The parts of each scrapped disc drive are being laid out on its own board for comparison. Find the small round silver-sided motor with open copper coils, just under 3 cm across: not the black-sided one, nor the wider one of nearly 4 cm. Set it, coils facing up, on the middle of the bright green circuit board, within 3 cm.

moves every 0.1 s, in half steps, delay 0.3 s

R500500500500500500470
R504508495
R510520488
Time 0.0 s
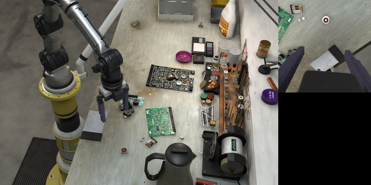C547 R481741449500600500419500441080e436651500

R516540478
R520562469
R522580469
R522592473
R519588479
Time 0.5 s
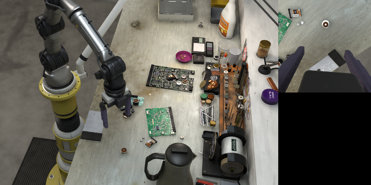C547 R484748446500600500419500441073e439653497

R513574486
R509556491
R504538494
R501522497
hold
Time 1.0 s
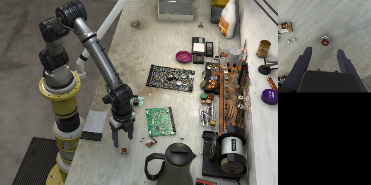C547 R488770440500600500419500441050e450662484

hold
R500502500
R498512501
R497524499
R499528498
R500526500
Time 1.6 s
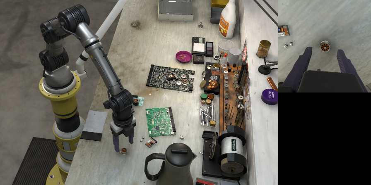C547 R489774439500600500419500441050e452665482

R500522500
R500518500
R500510500
hold
hold
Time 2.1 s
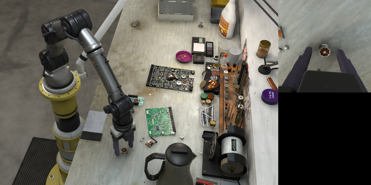C547 R488781439500600500419500441050e454668479

R500500500500500500460
R500500500500500500460
R500500500500500500460
R500500500500500500473
hold
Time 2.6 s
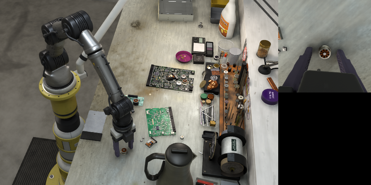C547 R488782439500600500419500441042e454668479

hold
R500496500
R501484502
R504472503
R508458507
R514452513
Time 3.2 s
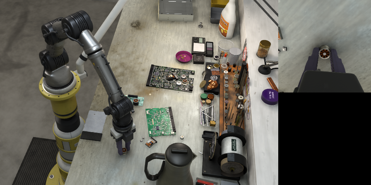C547 R488782439500600500419500441022e454668479

R515464517
R514478513
R508490507
R504498503
hold
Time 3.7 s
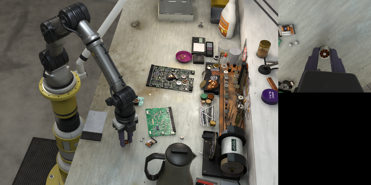C547 R491772442500600500419500441022e452664484

hold
R512498514
R524494530
R542490548
R559488562
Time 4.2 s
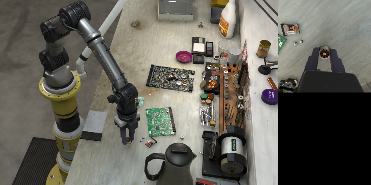C547 R492771443500600500419500441022e452663485

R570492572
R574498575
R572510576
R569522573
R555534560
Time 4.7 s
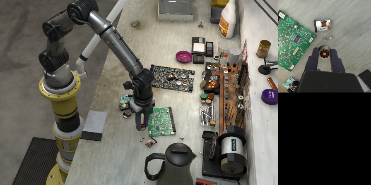C547 R507769459499600500419499441021e458663492

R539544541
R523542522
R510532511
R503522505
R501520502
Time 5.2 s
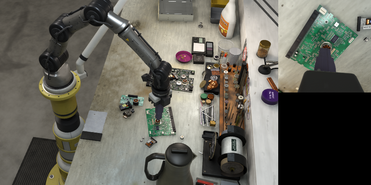C547 R522777475499600500419499441000e469668498

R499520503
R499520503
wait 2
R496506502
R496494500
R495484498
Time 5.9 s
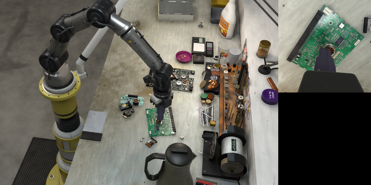C547 R523779475500600499419499442000e471670498

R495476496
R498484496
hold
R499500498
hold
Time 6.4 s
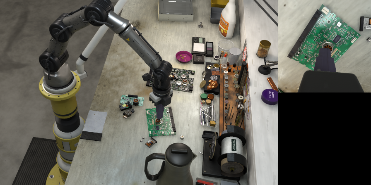C547 R522776475500600500419500441000e470668498

R500500500500500500540
R500500500500500500540
R500500500500500500540
R500500500500500500531
hold
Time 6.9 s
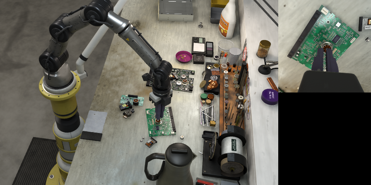C547 R522775475500600500419500441012e469668498

hold
R500502500
R496510497
R492520493
R495524494
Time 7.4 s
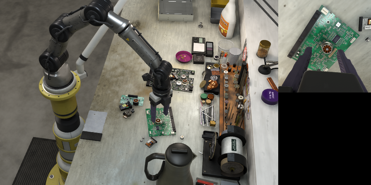C547 R522775475500600500419500441050e469668498

R498522496
R499514498
hold
hold
hold
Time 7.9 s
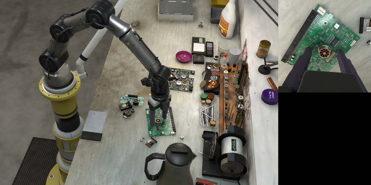C547 R521781474500600500419500441050e471670497

R500500500500500500460
R500500500500500500460
R500500500500500500460
R500500500500500500471
hold
hold
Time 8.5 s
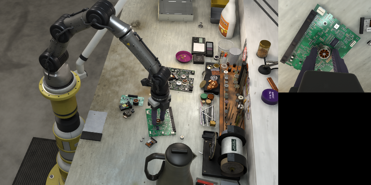C547 R521781474500600500419500441023e471670496

R501494502
R503482501
R504474500
R503476501
R504484503
R501492502
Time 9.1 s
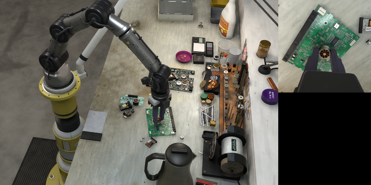C547 R522778474500600500419500441022e470670497

hold
hold
hold
R507510505
R513518509
R511520508
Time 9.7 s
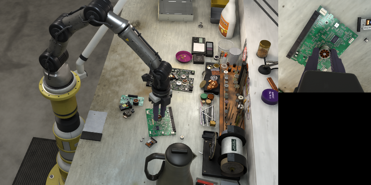C547 R522775474500600500419500441022e469668498

R505518502
R502518499
R500516500
hold
R500506500
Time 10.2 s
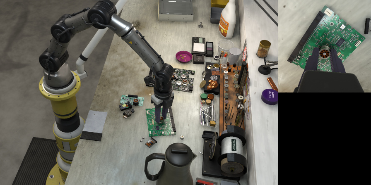C547 R524780475500600500419500441022e472671498

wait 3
R498506501500500500528
hold
R500502500
hold
R500490500
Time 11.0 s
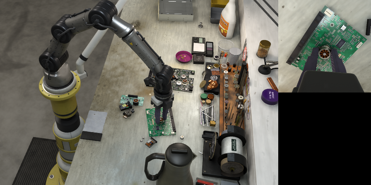C547 R524781475500600500419500441031e473672497

R500472500
R497450499
R494428501
R488418506
R482422509
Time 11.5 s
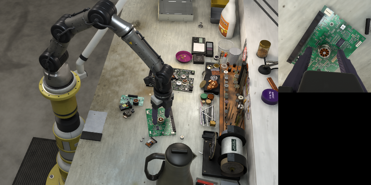C547 R524779475500600500419500441050e472670498

R482438509
R486458507
R491476505
hold
hold
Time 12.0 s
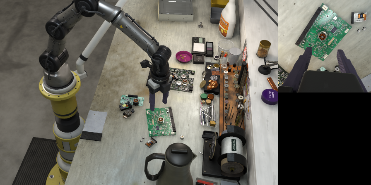C547 R520759477500600500419500441050e461661502

hold
hold
hold
hold
hold
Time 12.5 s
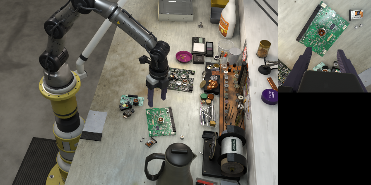C547 R519756477500600500419500441050e460660503

hold
hold
hold
hold
hold
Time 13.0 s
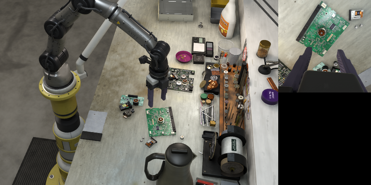C547 R519756477500600500419500441050e460660503

hold
hold
hold
hold
hold
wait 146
done
